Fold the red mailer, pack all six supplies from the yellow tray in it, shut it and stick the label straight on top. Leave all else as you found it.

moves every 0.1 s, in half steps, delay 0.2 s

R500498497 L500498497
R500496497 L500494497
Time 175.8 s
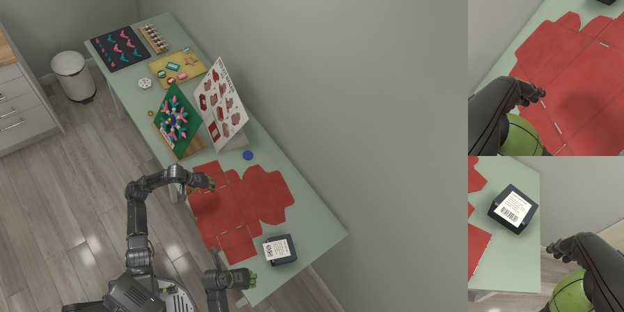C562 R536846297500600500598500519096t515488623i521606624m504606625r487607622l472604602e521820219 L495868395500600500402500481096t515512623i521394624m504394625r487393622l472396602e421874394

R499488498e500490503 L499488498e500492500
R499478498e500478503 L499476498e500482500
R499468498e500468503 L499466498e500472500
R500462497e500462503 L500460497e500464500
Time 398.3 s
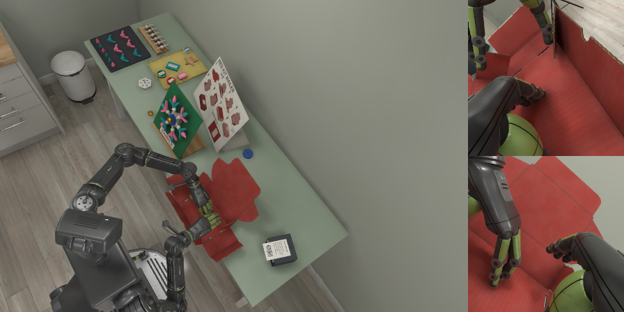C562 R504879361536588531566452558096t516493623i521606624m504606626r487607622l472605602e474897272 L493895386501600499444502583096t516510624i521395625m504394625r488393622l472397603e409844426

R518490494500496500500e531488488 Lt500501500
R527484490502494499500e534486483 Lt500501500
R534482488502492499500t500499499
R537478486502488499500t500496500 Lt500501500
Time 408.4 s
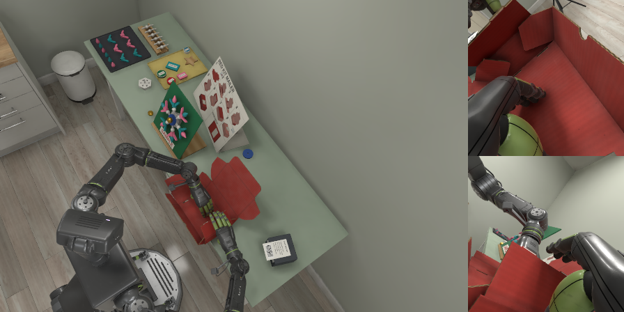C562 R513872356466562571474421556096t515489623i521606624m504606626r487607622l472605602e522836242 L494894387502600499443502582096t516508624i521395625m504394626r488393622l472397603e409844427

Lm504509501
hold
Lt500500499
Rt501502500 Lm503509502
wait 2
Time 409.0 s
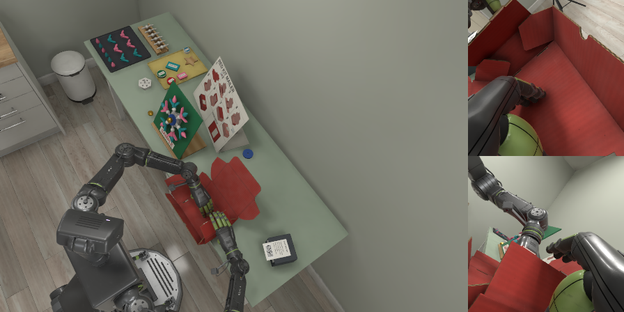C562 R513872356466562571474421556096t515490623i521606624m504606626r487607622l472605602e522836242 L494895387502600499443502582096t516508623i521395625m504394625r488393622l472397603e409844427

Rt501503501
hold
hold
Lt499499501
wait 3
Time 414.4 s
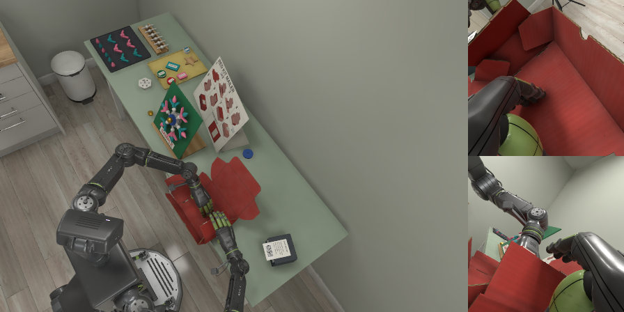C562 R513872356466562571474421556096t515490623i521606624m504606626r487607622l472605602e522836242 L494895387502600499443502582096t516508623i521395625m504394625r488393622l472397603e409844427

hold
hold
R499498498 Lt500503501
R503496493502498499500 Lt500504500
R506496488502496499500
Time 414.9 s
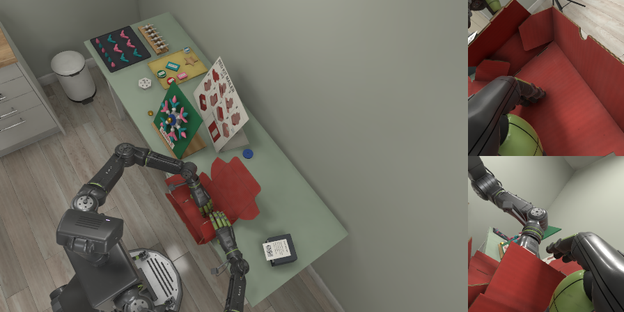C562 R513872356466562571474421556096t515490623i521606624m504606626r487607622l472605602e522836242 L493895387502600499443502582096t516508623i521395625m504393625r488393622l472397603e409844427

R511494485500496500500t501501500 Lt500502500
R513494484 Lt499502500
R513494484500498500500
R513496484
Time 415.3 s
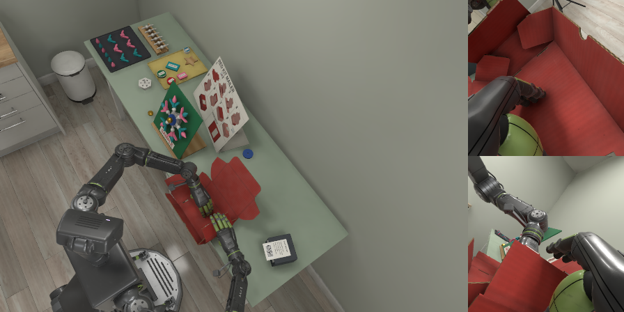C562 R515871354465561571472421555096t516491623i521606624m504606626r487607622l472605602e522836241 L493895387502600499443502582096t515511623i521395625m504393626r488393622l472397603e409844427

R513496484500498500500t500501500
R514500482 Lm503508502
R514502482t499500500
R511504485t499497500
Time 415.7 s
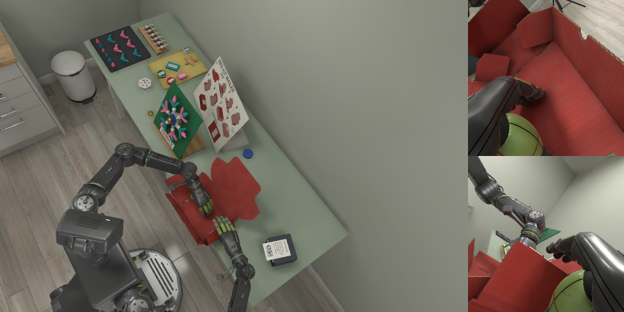C562 R518870350464561570472421554096t516491623i521606624m504606626r487607622l472605602e521835239 L493895387502600499443502582096t515513623i521395625m504393626r488393622l472397603e409844427

R507504490
Rt500497500
Rt500499500
Lt501500500
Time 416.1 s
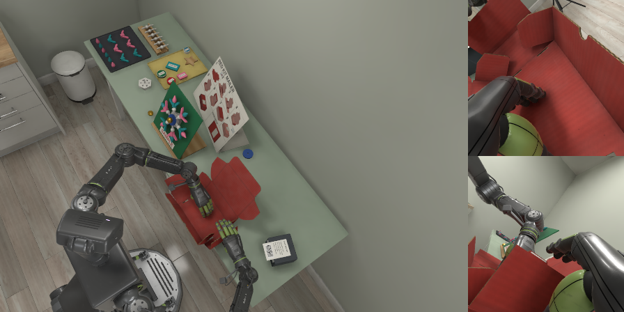C562 R521871347464561570472421554096t515489623i521606624m504606626r487607622l472605602e521835238 L493895387502600499443502582096t515513623i521395625m504394625r488393622l472397603e409844427

Lm502508501
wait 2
Lt500499500
R494496502
hold
R498498501 Lm502507503
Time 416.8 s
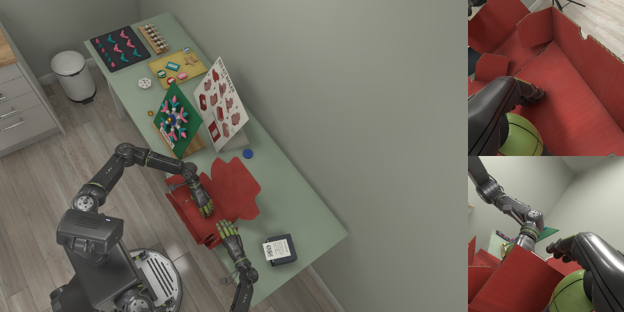C562 R521871347464561570472421554096t515488623i521606624m504606626r487607622l472605602e521835238 L493895387502600499443502582096t515513623i521395625m504394625r488393622l472397603e409844427

hold
hold
R499498496 L490512500
R505496489500502500500 L492502499
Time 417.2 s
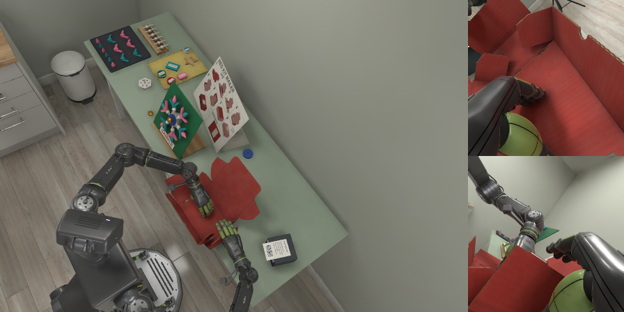C562 R521871347464561570472421554096t515488623i521606624m504606626r487607622l472605602e521835238 L493895387502600499443502582096t515512623i521395625m504393625r488393622l472397603e409844427

R512492479497504500500 L494486499505500507500m503508502
R520488469497506500500 L497468500
R522488465497506500500 L500452500504498502500m500500499
R523490467497506500500 L500448497503496500500m498495498
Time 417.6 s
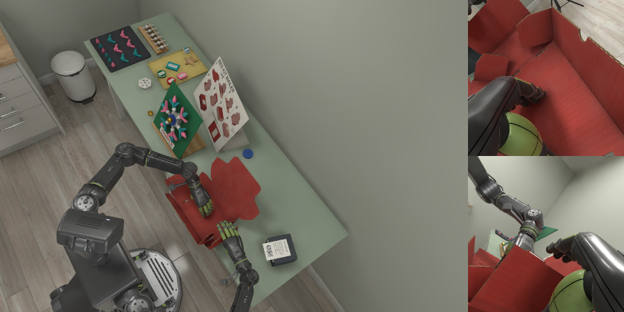C562 R522871345465562570472422555096t515488623i521606624m504606626r487607622l472605602e520834236 L493894387500600500443500582096t515512623i521395625m506398627r488393622l472397603e409844427

R522494472496506501500 L498452494499492498500m498494498
R519496479495508503500 L495462489495484496500e486482508
R515500490493508510500 L491468484494478492500m499498500
R512504496492510516500 L489472481493474490500
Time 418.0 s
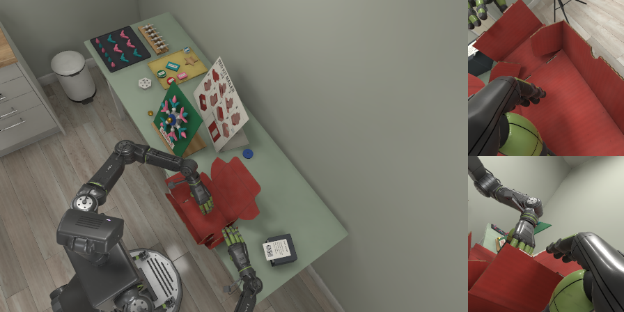C562 R528869338468564570475423559096t515488623i521606624m504606626r487607622l472605602e518832230 L493884386500600501440499580096t515512623i521395625m505396626r488393622l472397603e409839428

R510508503491510519500 L488474479490472490500
R511508505489512520500 L487474478490470490500
R512508506489512520500 L488476476492470489500
R513508505489512520500 L487478475492472489500
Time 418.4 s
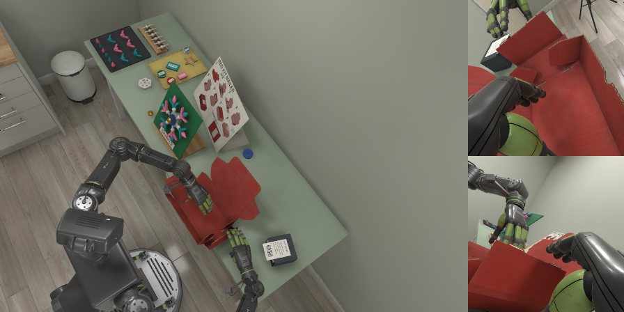C562 R531870336466564569488425564096t515488623i521606624m504606626r487607622l472605602e518831229 L492877382506600496427507568096t515512623i521395625m504394625r488393622l472397603e403837430

R511508505489510520500 L487478475490472490500
R510508503489510520500 L488474476492472489500
R510508503491512519500 L491478477494472487500
R511508505491512519500 L493484473492472486500
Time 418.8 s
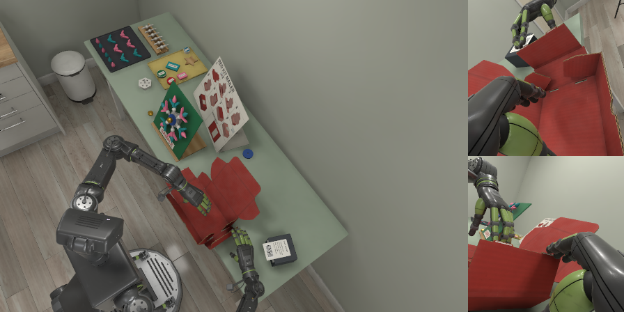C562 R534873338462564567505429571096t515488623i521606624m504606626r487607622l472605602e518831231 L490873377516598492415518549096t515512623i521395625m504394625r488393622l472397603e397837431

R509508506491512521500 L494490470494472485500e499520496
R509508506489512520500 L494492470497472482500e505528494
R510508503489510520500 L494494467499474481500
R510508503489510520500 L494496467499474481500t500499501i499500500m500501500r500501500l500499500
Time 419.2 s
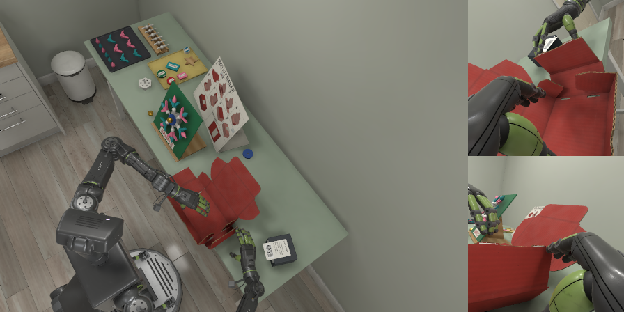C562 R536875339458563566521437574096t515488623i521606624m504606626r487607622l472605602e519831231 L489869371528596492409529529096t515512623i521395625m504394625r488393622l472397603e395840431

R509506506489512520500e505490507 L497496468499474481500t500500501i500499500m501500500l500499499
R509508506489512520500e506490513 L497496468497474482500
R507510507489510520500 L494494467497472482500r500499500
R507510510489508520500 L496490466499472481500l500501501
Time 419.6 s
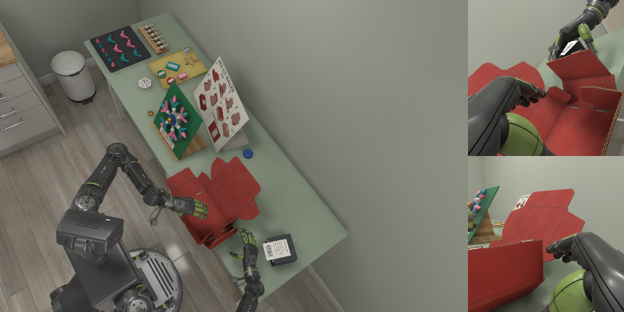C562 R539877339454561564537447577096t515488623i521606624m504606626r487607622l472605602e519830232 L489868364542591498410542511096t515511623i521396625m504394625r488394622l472397603e399850427

R502516516489506523500 L497496468499474481500m499500500
R499514520489504523500 L497494468499474481500l500500501
R496514522488504521500 L495498469501474480500l500499499e548552446
R496512522489504520500 L496502471502478479500e538546451
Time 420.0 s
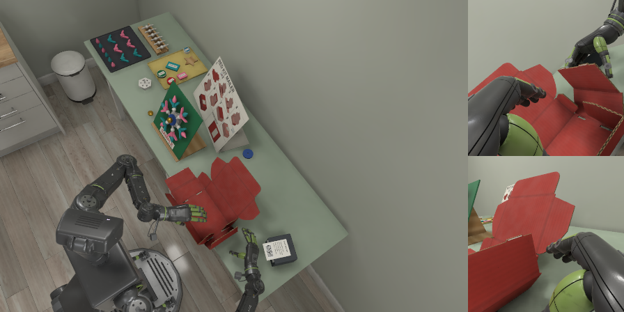C562 R540880342448558563549460578096t515488623i521606624m504606626r487607622l472605602e521829236 L489867358553584505416554492096t516512623i521396625m504394625r488393622l472397603e408862419

R496514522489502523500 L497514478503482476500e513542459
R497514524489502523500 L497528482506488474500t499498501i500501500m500502500r500503500l499499499e488538472
R498514521490502517500 L498532487507494475500t499500500i500499500m501500500r500501500l499497498e480530482
R498510514492502513500 L499526491507496478500e482520488
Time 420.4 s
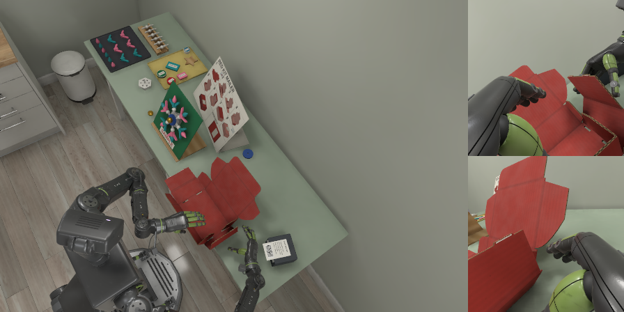C562 R540883346440554559556476579096t515488623i521606624m504606626r487607622l472605602e523829242 L489867352565575516428566479096t516512623i521396625m504394625r488393622l473399604e415872408

R497502507496502508500 L498514494505498487500t500501500m500499500
Li500497499
hold
hold
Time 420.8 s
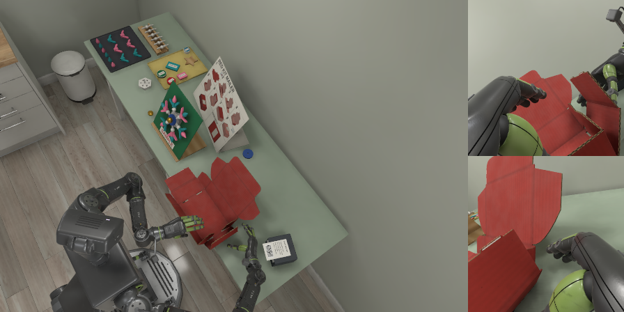C562 R540886349435550557559487579096t515488623i521606624m504606626r487607622l472605602e524829247 L490873350574563521440577480096t515512623i521397625m504394626r488394622l472399604e411877405

hold
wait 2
L497498502
hold
hold
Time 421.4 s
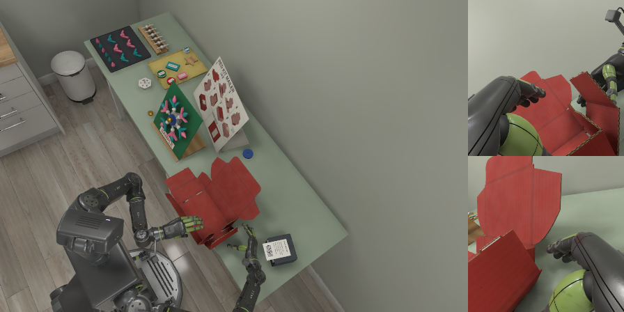C562 R540886349435550557559487579096t515488623i521606624m504606626r487607622l472605602e524829247 L490873350574563521440577480096t515512623i521395624m504394626r488394622l472399604e411877405

R497498502
R495500506
R491500511500498500500 L497496500
R489500515502496499500 L498496501
R487500519503496498500 L500494503r500499500
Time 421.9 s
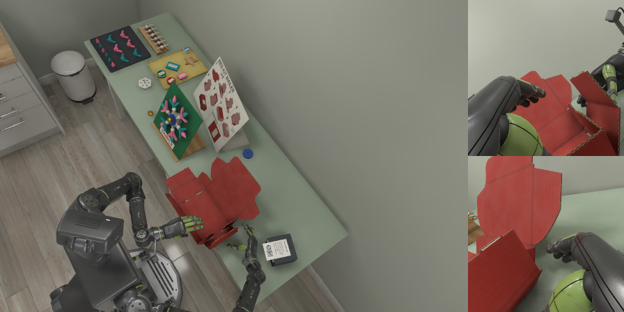C562 R540886350435550557559487579096t515488623i521606624m504606626r487607622l472605602e524829248 L490873350574563521440577480096t515512623i521395624m504394626r488394622l472399604e411877405

R488502521503498498500
R488502521503498498500 L498496501
R486502522503496498500 L498498501502502499500
R486502522 L500496500
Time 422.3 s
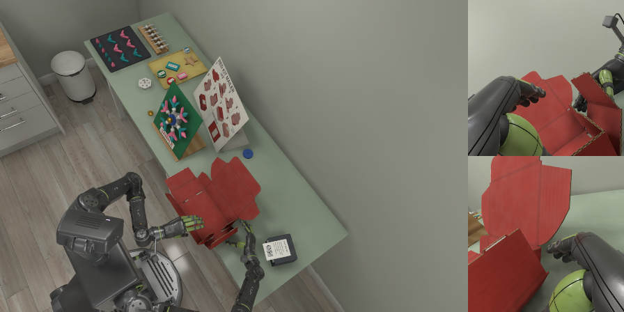C562 R538887354434550556557485581096t515488623i521606624m504606626r487607622l472605602e525830250 L490872350574563521440577480096t515512623i521395624m504394625r488393622l472399604e411877405

R488500518500498497500
R492500513 L498498501
R495498506502498499500 L498498501
hold
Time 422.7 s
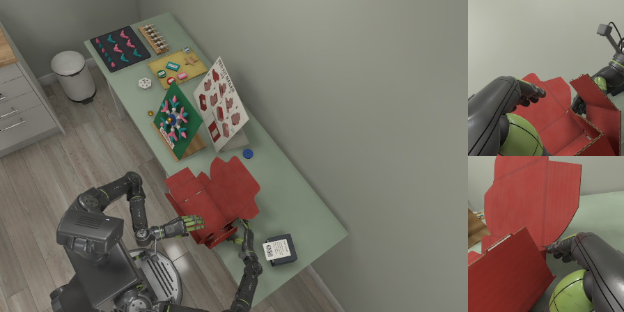C562 R535888358434550556555483582096t515488623i521606624m504606626r487607622l472605602e525832254 L490872350575563521440578481096t515512623i521395624m504394625r488393622l472399604e411876406

hold
hold
R496498501t500501500i500499500m500499499r500499500l500499501 L500498503
R494498502502498499500t500503501i500497501m500496500r500496500l500497502 L502498503
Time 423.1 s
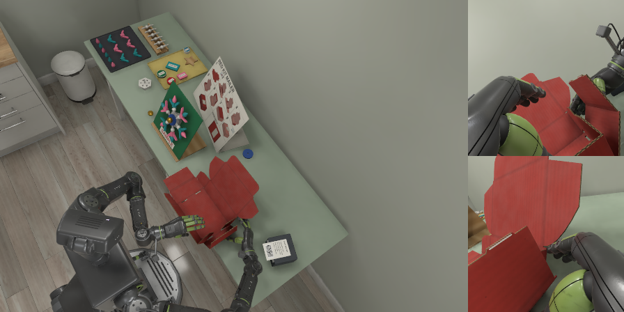C562 R535888359433550555554482582096t515488623i521606624m504606626r487607622l472605602e525832255 L491872350575563521440578481096t515512623i521395624m504394625r488393622l472399604e411876406

R488496501502496499500i500497501 L507498507
R486494500499496498500t499506501i500497501m500495500r500496500l500496502 L509498509
R486494500m500496500r500496500 L509496509
R487494499498500501500t500508502i500496501m500499500r500495500l500497502 L509496509
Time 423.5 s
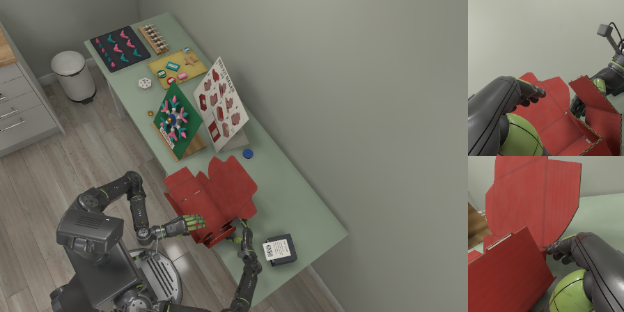C562 R534887359433550555553481583096t515491624i521603625m504603626r487603622l472602604e525833255 L492872351575563521440578481096t515512623i521395624m504394625r488393622l472399604e411876406

R487494499497502502500t500519503i500490503m500498501 L510498510
R489494498495504503500t501534501i500482503m500493500 L511500512
R489492498495506503500t502539498i500479503m500491501 L510498510
R487492499493506505500m500493500 L510498510
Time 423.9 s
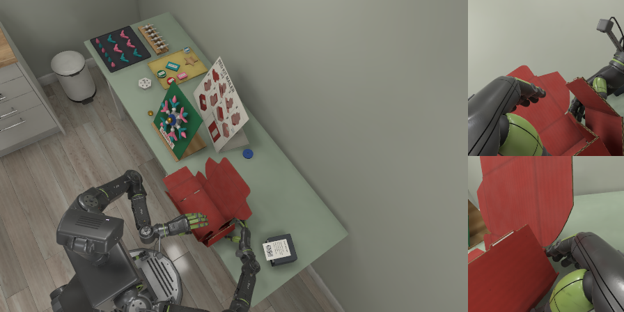C562 R532887359432550554554483583078t514505627i521597627m504599626r488598622l472597606e525831254 L495872353575563521440578481096t515512623i521395624m504394625r488393622l472399604e411875407

R486492500493508505500t500483498i500502497m500491499r500488500l500491503 L510498507
R486494500496510505500t500473499i500503496m500492499r500487500l500490503 L510498507e506488508
R488496501498510504500t500471498i500504496 L507498507500502500500e506488508
R493496500497506502500t500491499i500500499m500497500r500496500l500496500 L505498507
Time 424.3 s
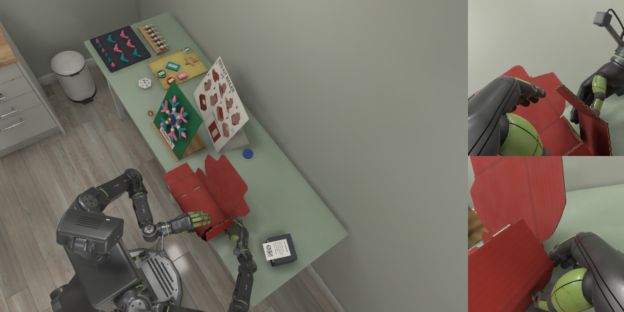C562 R529886359434550555559489580047t515523625i521582627m504588625r488591622l473590609e525829251 L497872355575563521440578481096t515513623i521395624m504394625r488393622l472399604e411874408

R493498500t500505500m500499500r500495500l499499499 L501500502500500500500
Rt501517500i500496501m500497500l499501498
R497498500500502500500t502525497i500491499m500495499
Ri500492499 L498498501
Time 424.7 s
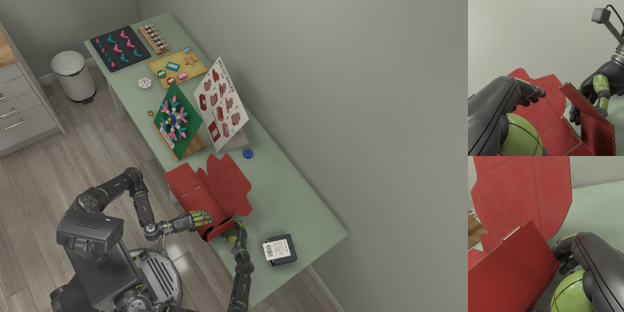C562 R528886359435550557562491578060t514509624i521584625m504586625r488582622l474580611e525828250 L499872356575563521440577482096t515513623i521395624m504394625r488393622l472399604e412872409

Rt501511498i500493499m500493499r500496500l499498499
Rt500502500m500493500r500492500l500493500
Rt500497501i500499500r500492500l500492500
Rt500497501r500494500l500494500
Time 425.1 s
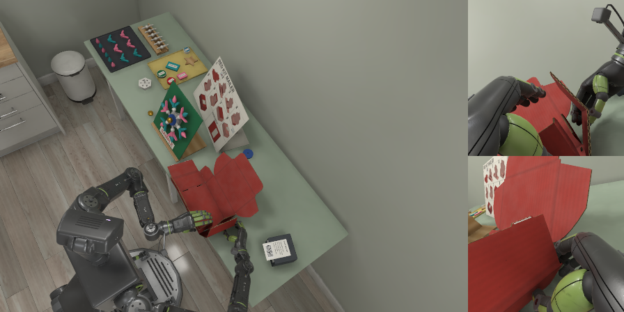C562 R528886359435550558563491578032t516530622i521574625m504579625r488579622l472581609e525829249 L499872356575563521440577482096t515512623i521395624m504394625r488393622l472399604e412872409

Rt500497501l500496500
Rt500498501r500498500
Rt500497501
Rt500497501i500501501
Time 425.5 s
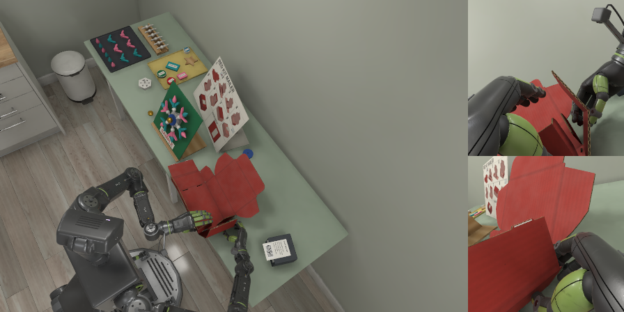C562 R528886359435550558563491578033t515527623i521574625m504576625r488571622l473573609e525829249 L499872356575563521440578482096t515512623i521395624m504394625r488393622l472399604e412872409

Rt500487501i500509501m500508500r500514500l500512500
Rt500487501l500514500
Rt500494500i500501500m500501500r500505499l500505500
Rt500494500i500503500m500502501r500503499l500503500
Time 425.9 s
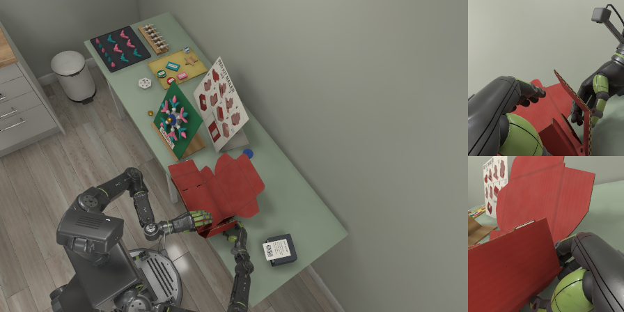C562 R528886359435550558563491577046t515518624i521579626m504580625r488578622l472580610e525829249 L499872356575563521440578482096t515512623i521395624m504394625r488393622l472399604e412872409

Rl500502500
Rm500503500r500503500
hold
Rt500498500i500502500m500502500r500502500l500502500 L494498499
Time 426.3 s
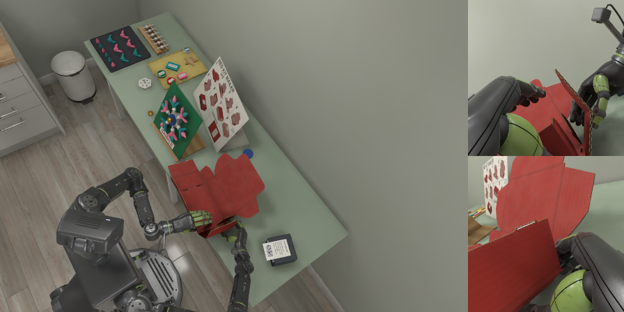C562 R528886359435550558563491577058t515510625i521583626m504583626r488584621l472586609e525829249 L499872356575563521440578482096t515512623i521395624m504394625r488393622l472399604e412872409

Rm500502500 L494502499
R499498498t500495500i500505500m500505500r500505500l501502500 L492504499
R498498497t500496500i500504500l500502500 L490504497
R499498496t500494500i500506500m500506500r500506500l500505498 L489504495
R499496496 L489506495
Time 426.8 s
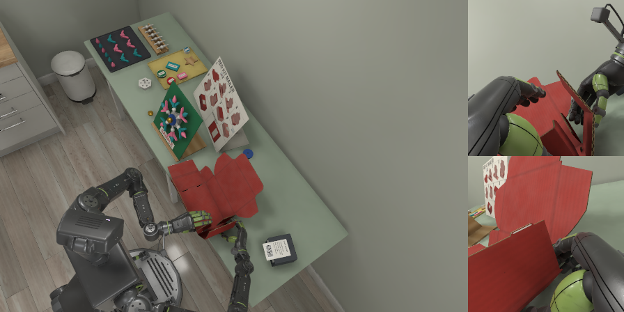C562 R528886358435550558563491577063t515508625i521586626m504586625r488586621l473588609e525829249 L498873356575563521440577482096t515512623i521395624m504394625r488393622l472399604e412873409

R499496496t500494500i500506500m500506500r500506500l499507497 L487506495
R499498496 L487504495
Rt500494500i500506500m500506500r500506500l499507497 L485502493
R498498497l499507497 L484502492
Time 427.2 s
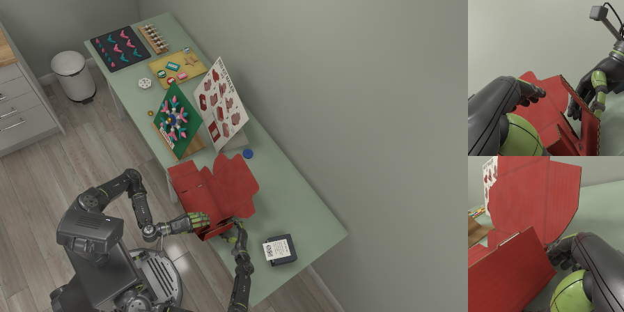C562 R529885357435550558563491577076t515501625i521593626m504592625r487593621l473591609e525828248 L496874355575563521440578482096t515512623i521395624m504394625r488393622l472399604e410874409

R498498497t500494500i500505500m500506500r500506500l500507497 L484500492
R499496496l499507497 L484498492
R498496494t501495499i500505499m500506500r500506500l499507497 L481500491e500502497
R498496494i500503499 L481500491
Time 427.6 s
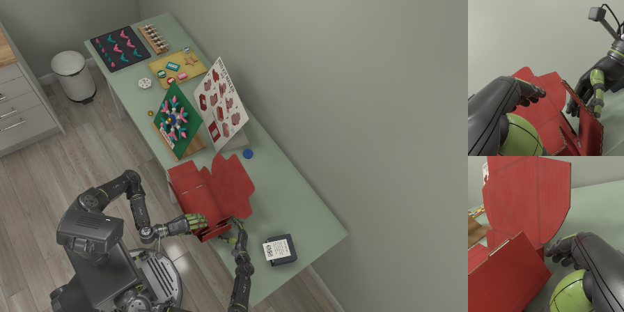C562 R529886357435550558563491577090t515494625i521600626m504599626r487600622l473597606e525828248 L493875353575563521440578482096t515512623i521395624m504394625r488393622l472399604e409876408

R499498496t500496499i500504499m500504500r500504500l500504498 L484498492
L488498494
L492498499
R497498500
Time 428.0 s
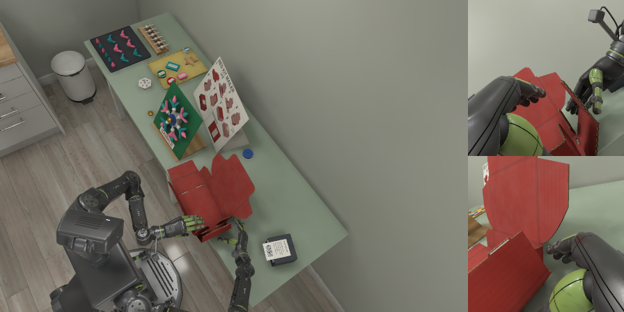C562 R529885355435550558563491577096t515489624i521605625m504605626r487606622l472602603e524828247 L490875351575563521440578482096t515512623i521395624m504394625r488393622l472399604e409877407

hold
hold
L494490502500506500500
L493482505500514500500
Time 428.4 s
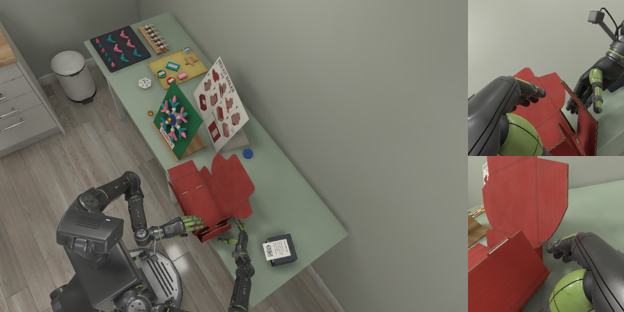C562 R529885355435550558563491577096t515488623i521606624m504606626r487607622l472605602e524828247 L489875351575563521440578482096t515512623i521395624m504394625r488393622l472399604e409877407

L493472507500522500500
L494464512501528502500
L492458513501530502500e471432560
L492460513500530500500e465428557
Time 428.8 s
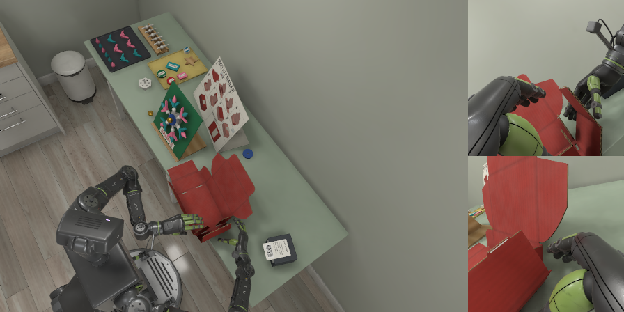C562 R529885355435550558563491577096t515488623i521606624m504606626r487607622l472605602e524828247 L489871352576564512437577489096t515512623i521395624m504394625r488393622l472399604e406873412

L493468517498530501500
L493478525498530501500
L495486528499532498500
L501496529499532498500
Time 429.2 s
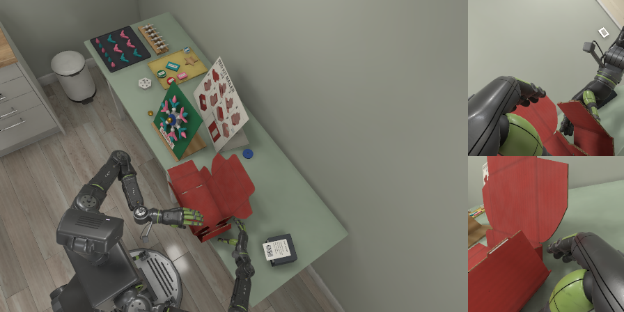C562 R529885355435550558563491577096t515488623i521606624m504606626r487607622l472605602e524828247 L488864354576564495436576504096t515512623i521395624m504394625r488393622l472399604e398858424

L504498534499530498500
L504498534499530498500
L503502532499532498500
L502504530499532498500
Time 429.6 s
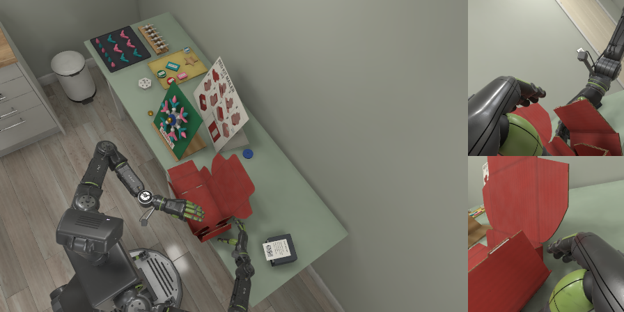C562 R529885355435550558563491577096t515488623i521606624m504606626r487607622l472605602e524828247 L488863361574564477439577518096t515512623i521395624m504394625r488393622l472399604e385847430

L503504532500530500500
L504502534500530500500
L504502534499530498500
L505502531499532498500
